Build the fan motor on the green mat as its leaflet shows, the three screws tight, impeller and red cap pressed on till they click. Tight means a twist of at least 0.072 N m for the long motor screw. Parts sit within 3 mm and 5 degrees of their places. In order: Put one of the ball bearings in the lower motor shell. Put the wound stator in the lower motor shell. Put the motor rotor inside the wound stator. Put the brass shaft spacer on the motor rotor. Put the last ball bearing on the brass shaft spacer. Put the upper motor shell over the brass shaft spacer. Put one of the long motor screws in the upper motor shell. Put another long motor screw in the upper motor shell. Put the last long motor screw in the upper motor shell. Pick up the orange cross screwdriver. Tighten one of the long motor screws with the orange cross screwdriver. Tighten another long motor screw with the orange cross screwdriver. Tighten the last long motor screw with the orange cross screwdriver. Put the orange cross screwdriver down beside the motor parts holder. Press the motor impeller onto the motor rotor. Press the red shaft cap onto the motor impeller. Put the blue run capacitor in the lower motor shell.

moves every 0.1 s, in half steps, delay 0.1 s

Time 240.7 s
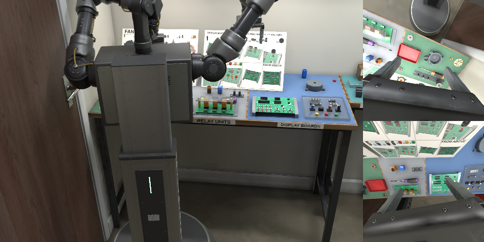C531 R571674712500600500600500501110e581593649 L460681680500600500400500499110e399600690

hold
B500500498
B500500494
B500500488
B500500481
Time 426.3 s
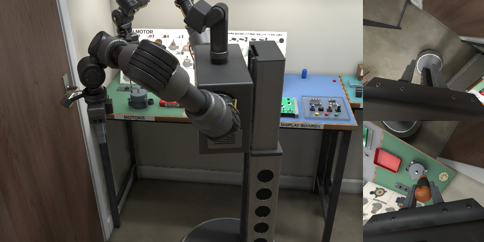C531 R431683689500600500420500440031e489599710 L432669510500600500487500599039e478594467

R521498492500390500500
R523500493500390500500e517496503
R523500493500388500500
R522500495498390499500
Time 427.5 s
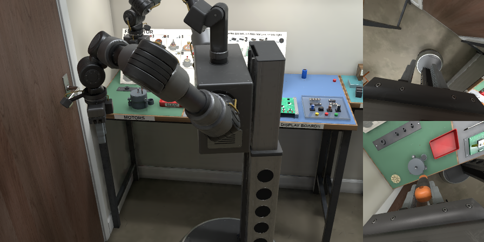C531 R444683687500600500598500478031e500594710 L432669511500600500487500599039e478594467

R517506499500390500500
R510512499500390500500
R504518500501396498500
R500518500501430498500
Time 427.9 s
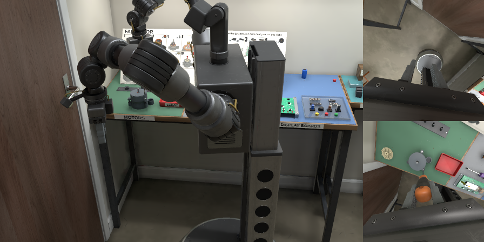C531 R446685686500600500586500551031e502595711 L432669511500600500487500599039e478594467

R500514500500470500500
R501508498
R501504498
R500502500
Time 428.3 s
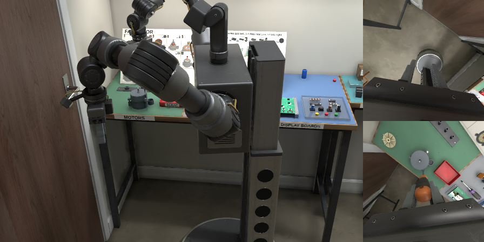C531 R446687686500600500573500569031e501596712 L432669511500600500487500599039e478594467

hold
hold
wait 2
R498500499
R497500498
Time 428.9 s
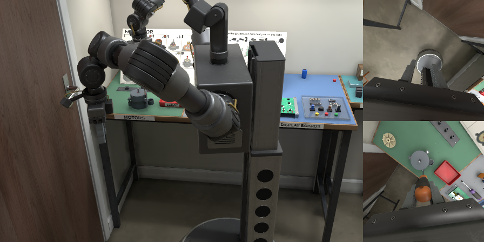C531 R446688686500600500573500569031e501596712 L432669511500600500487500599039e478594467

R497500498
R498500499
R501506498
R501510498
